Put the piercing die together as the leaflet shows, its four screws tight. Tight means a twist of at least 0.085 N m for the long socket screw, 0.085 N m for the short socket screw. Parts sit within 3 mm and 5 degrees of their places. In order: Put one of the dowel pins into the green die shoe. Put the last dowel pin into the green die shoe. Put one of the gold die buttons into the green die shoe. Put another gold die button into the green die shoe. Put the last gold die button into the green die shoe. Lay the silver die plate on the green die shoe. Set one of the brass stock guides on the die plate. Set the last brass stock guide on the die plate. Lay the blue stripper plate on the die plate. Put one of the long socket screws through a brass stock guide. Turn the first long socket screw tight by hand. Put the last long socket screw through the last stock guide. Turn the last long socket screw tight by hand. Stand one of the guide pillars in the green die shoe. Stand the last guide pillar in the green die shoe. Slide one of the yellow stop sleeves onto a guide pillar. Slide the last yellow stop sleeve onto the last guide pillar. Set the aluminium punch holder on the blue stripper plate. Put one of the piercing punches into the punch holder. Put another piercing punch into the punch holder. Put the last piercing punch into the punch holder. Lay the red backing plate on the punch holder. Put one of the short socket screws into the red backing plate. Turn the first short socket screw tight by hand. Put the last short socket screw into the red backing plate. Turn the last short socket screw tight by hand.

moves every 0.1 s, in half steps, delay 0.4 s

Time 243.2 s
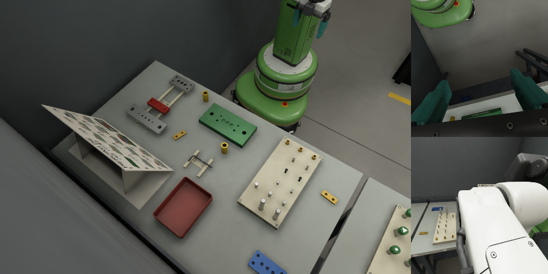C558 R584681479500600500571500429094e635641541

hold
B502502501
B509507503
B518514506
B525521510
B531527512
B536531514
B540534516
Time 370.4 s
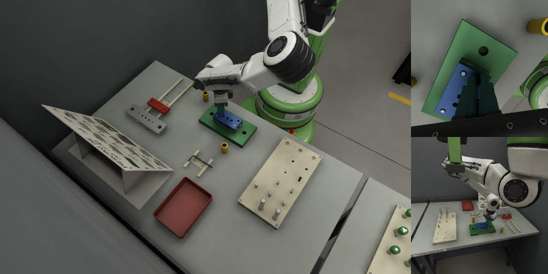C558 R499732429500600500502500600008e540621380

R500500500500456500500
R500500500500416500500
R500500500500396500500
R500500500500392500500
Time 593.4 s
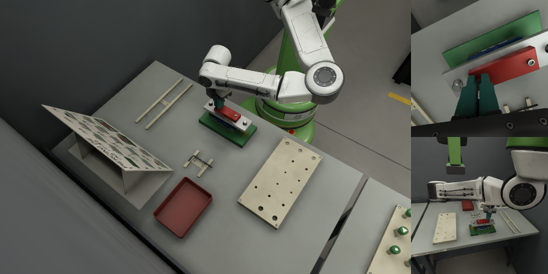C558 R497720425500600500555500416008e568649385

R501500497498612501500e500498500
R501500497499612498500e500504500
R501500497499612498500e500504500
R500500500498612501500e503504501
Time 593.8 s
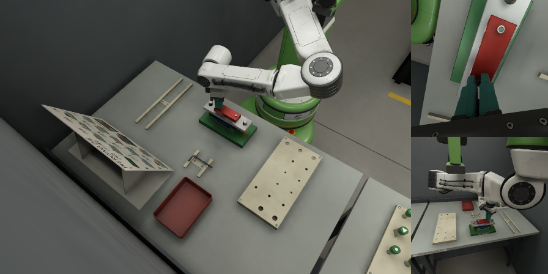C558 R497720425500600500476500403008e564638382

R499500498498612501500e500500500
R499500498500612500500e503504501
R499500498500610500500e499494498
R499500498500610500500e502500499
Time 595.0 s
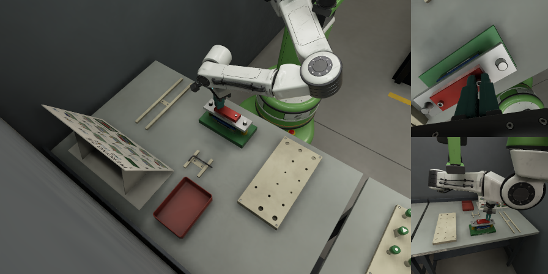C558 R498720425500600500461500592008e564638382

R501498502500454500500e516528507
R501500502500412500500
R500500500500392500500
R500500500500390500500
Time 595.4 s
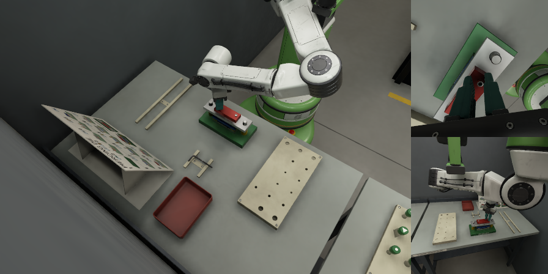C558 R497720425500600500488500599016e563637381

R500500500498390501500
R501500502500388500500
R498500501500388500500
R500500500500388500500
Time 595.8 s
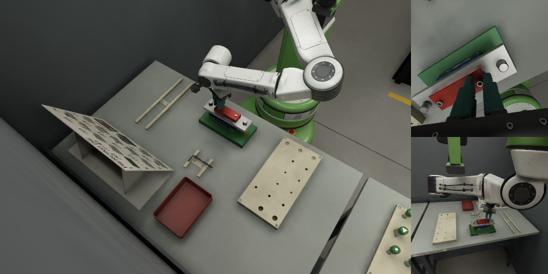C558 R498720425500600500432500573016e569648385

R500500500499390498500
R500498500499390498500
R498500501500388500500
R500500500498388501500e507548531
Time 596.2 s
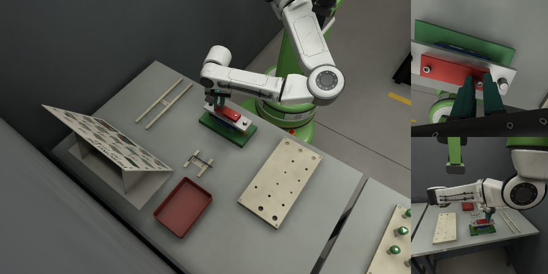C558 R497720425500600500400500499016e573660390

R500500500500390500500e501516509
R501500502500390500500e499500498
R500500500500388500500e497500499
R500498500500388500500e498498501
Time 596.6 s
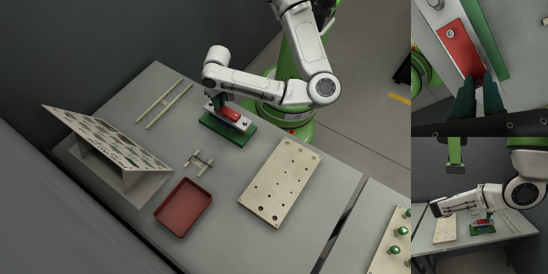C558 R497720425500600500433500426016e575672397

R500500500500388500500e499498498
R501500502500388500500e500502500
R501500502500390500500e499506503
R500498500500390500500e500500500
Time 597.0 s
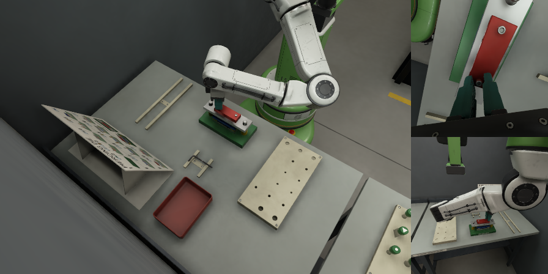C558 R497720425500600500499500400016e575672397

R500500500500388500500e500498500
R500500500500388500500e501502502
R500500500501388502500e503506505
R500498500501388502500e503500501
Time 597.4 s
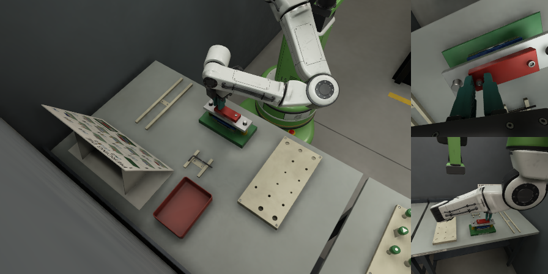C558 R498720425500600499573500431016e574673397

R500498500500388500500e502518511
R500500500500396500484
R500500500500432500500e502528520
R501500502500474500500e499498498
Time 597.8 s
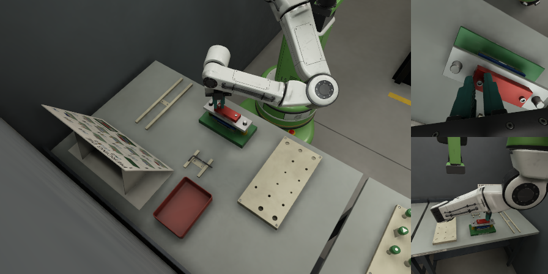C558 R498720425500600500598500518016e575673397

R500500500
hold
R498500501500500500500
hold
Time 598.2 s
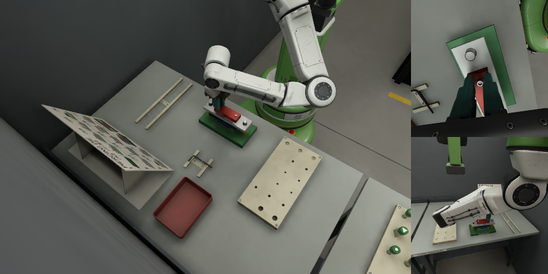C558 R498720425500600500570500571013e575678400

hold
hold
R499500498500546500500
R499500498500592500500e496442463
R500500500500612500500
